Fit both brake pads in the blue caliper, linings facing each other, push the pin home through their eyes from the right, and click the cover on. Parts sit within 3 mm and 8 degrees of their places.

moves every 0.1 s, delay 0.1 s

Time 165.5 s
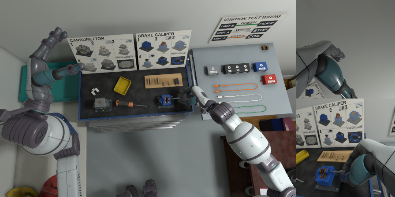C575 R548750315435576500502502600000t522543653i525571654m509556579e648714193 L445615315581483557555487418119t521514652i530370654m506370654e400735250

R496499499
R495500500
R494500500
R494500500
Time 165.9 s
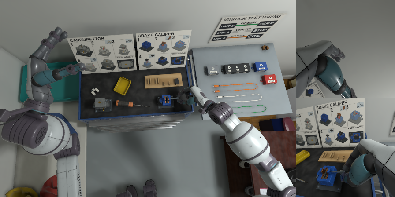C575 R546750315435576500502501600000t522543653i525571654m509556579e648713194 L445615315581483557555487418119t521514652i530370654m506370654e400735250

R494500499
R494500499
R493500499
R493500500
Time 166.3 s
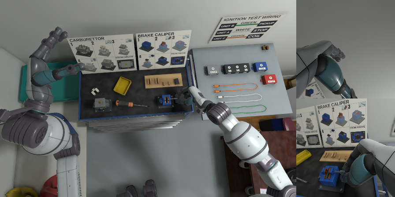C575 R544750314435576500502502600000t522543653i525571654m509556579e648713195 L445615315581483557555487418119t521514652i530370654m506370654e400735250

R494500500
R494500499
R494500499
R494501499
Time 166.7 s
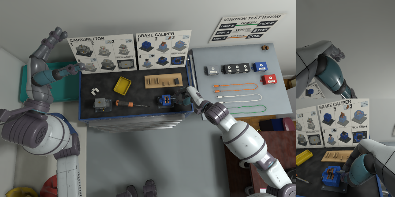C575 R541750314435576500502502600000t522543653i525571654m509556579e647712197 L445615315581483557555487418119t521514652i530370654m506370654e400735250

R494501500
R494500500
R495500500
R496500500
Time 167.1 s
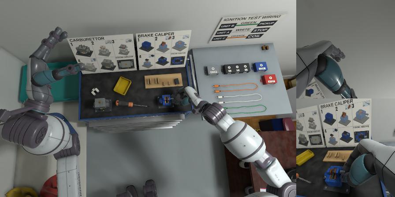C575 R538750314435576500502502600000t522543653i525571654m509556579e647711198 L445615315581483557555487418119t521514652i530370654m506370654e400735250

R496500499
hold
hold
R499500500
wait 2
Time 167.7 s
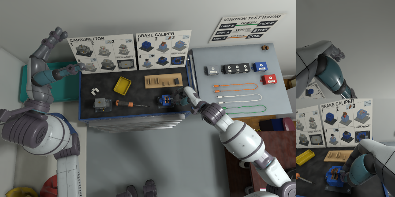C575 R537750314435576500502502600000t521543653i524571654m509556579e647711199 L445615315581483557555487418119t521514652i530370654m506370654e400735250

Rt501503499i500497499
R500500500t501500500i500500501
Rt500499500i500501500
Rt500499500
Rt500499500i500501499
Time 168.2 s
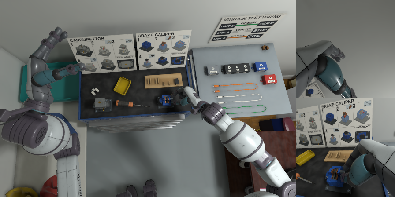C575 R537750314435576500502502600002t521542653i524572655m509556579e647711199 L445615315581483557555487418119t521514652i530370654m506370654e400735250

Rt500499500
Rt500495500i499506500m500500501
R501499500500499500500t500490500i499509500m500500502
R509492503503497498500t500488500i498512500m500497506
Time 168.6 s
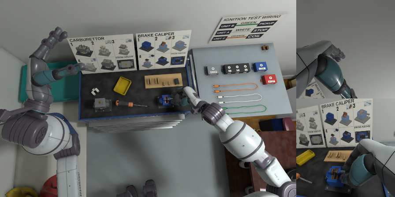C575 R537750314435576500501502600006t521539653i524576654m509556580e646711199 L445615315581483557555487418119t521514652i530370654m506370654e400735250

R516484506505494496500t500489500i498512500m500499505
R518482508508491495500t500493500i498509500m500499508
R514486509510488493500i499505500m500500506
R509492510511487492500m500500507
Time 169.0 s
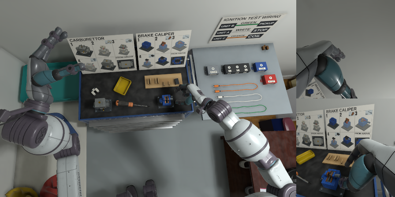C575 R543745316439580500491493599024t521527653i522589654m509554588e647711198 L445615315581483557555487418119t521514652i530370654m506370654e400735250

R505496509511486492500i500501500m500500503
R502499509511486492500m500501502
R501500509511487492500
R501501509512487492500
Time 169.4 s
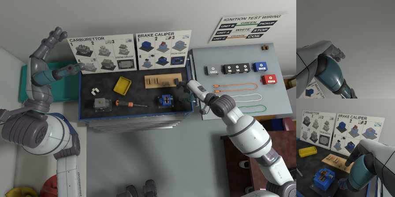C575 R546743320449586502471480594026t521526653i522591655m509554592e646710200 L445615315581483557555487418119t521514652i530370654m506370654e400735250

R500502508512487492500
R500502508511486492500
R499502508511486492500
R499503508511487492500
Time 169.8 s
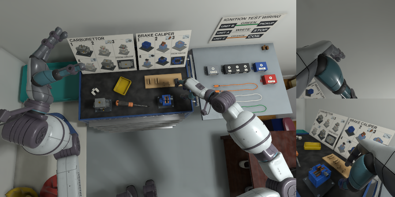C575 R546744324458591508451470582027t521526653i522591655m509555593e645708204 L445615315581483557555487418119t521514652i530370654m506370654e400735250

R499503508511487492500
R500503508512487492500
R500503508512486492500
R499504507511486492500
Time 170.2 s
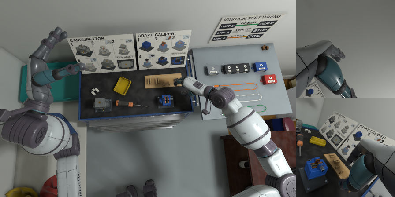C575 R546746327467593516433465565027t521526653i522591655m509555593e643706208 L445615315581483557555487418119t521514652i530370654m506370654e400735250

R499504508511486491500
R499504508511487491500
R500504508511487492500
R500504507511486492500
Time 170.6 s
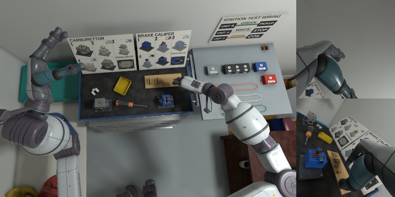C575 R546747331474593525418465545027t521526653i522591655m509555593e642704212 L445615315581483557555487418119t521514652i530370654m506370654e400735250

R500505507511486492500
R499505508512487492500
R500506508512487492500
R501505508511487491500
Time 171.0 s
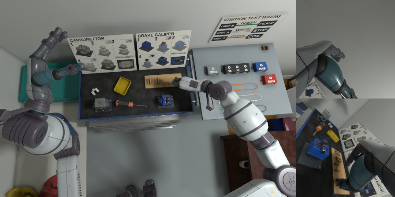C575 R546749335478591536408469522027t521526653i522591655m509555593e640702216 L445615315581483557555487418119t521514652i530370654m506370654e400735250

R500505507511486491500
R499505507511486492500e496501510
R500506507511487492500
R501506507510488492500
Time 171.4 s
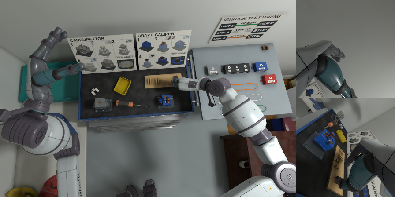C575 R546751338481586546402479499027t521526653i522591655m509555593e638702219 L445615315581483557555487418119t521514652i530370654m506370654e400735250

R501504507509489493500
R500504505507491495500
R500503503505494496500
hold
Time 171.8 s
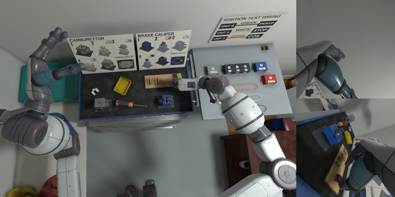C575 R547753341481582554402488483027t521526653i522591655m509555593e636702222 L445615315581483557555487418119t521514652i530370654m506370654e400735250

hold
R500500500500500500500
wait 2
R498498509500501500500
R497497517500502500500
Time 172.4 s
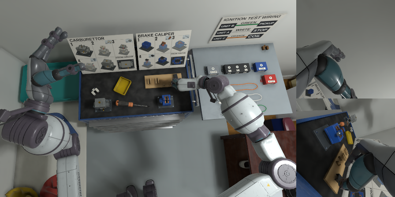C575 R547753341481582555402490481027t521526653i522591655m509555593e636702223 L445615315581483557555487418119t521514652i530370654m506370654e400735250

R496500519500502500500
R497505515
R499505509500501500500
hold
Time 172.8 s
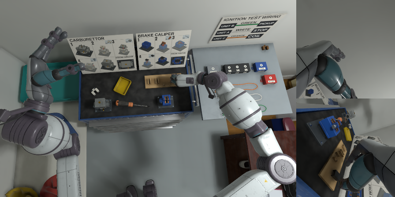C575 R546753348482582555402490483027t521526653i522591655m509555593e633700228 L445615315581483557555487418119t521514652i530370654m506370654e400735250

hold
hold
R499507501t500502500i500499500
R498514502t500505500i500496500
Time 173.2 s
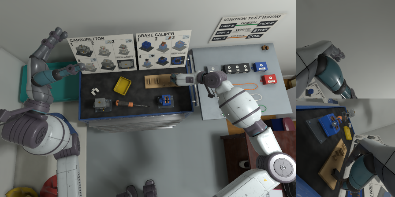C575 R546753348482582555402490484027t521526653i522591655m509555593e632700228 L445615315581483557555487418119t521514652i530370654m506370654e400735250

R498517503
R499513503501500500500t500504500i500496500
R499510503t500504500i500496500
R499508503i500496500
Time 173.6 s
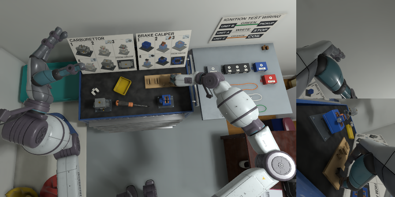C575 R545759349483582555402490484020t521531653i522587655m509555593e632701230 L445615315581483557555487418119t521514652i530370654m506370654e400735250

R498506503t500504500i500496500
R499504502t500504500i500496500
R499502501t500504500i501496500
Rt501504500i501495500
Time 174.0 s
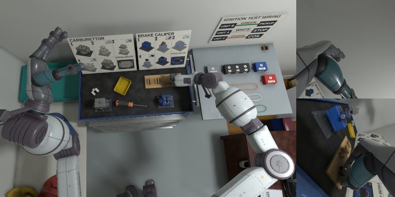C575 R545762350483581555402490484014t521535653i523582655m509555593e631701231 L445615315581483557555487418119t521514652i530370654m506370654e400735250

Rt501504500i501496500
Rt501504500i500496500
Rt501502500i500498500
Rt501503499i500497499
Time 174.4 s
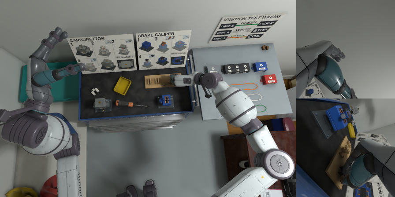C575 R545762350483581556402490484008t521538653i524578655m509555593e631701231 L445615315581483557555487418119t521514652i530370654m506370654e400735250

Rt502506498i501494498m500500497
Rt501508498i501493498m500499496
Rt501504499i500498499
R500499500m500500496
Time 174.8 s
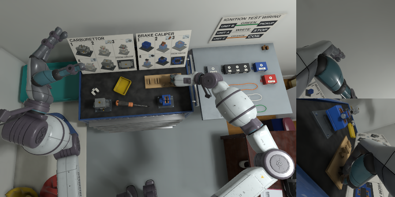C575 R545762350483581556402490484007t521539653i524577654m509554590e631701231 L445615315581483557555487418119t521514652i530370654m506370654e400735250

R500496500m500500496
R499488499500502500500t501503499m500500496
R498480496500505500500
R496478491500510500500
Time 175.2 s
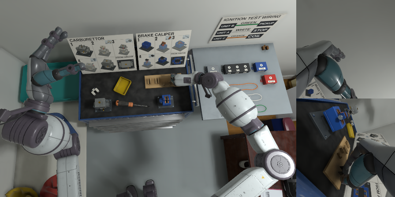C575 R544759350484581556402490485007t521539653i523578654m509554585e631701230 L445615315581483557555487418119t521514652i530370654m506370654e400735250

R494480487500514500500
R492480485500518500500i500496499m500501499
R492480485500519500500t500504499i501495499
R491481484500519500500t500503499i500496499e506497489
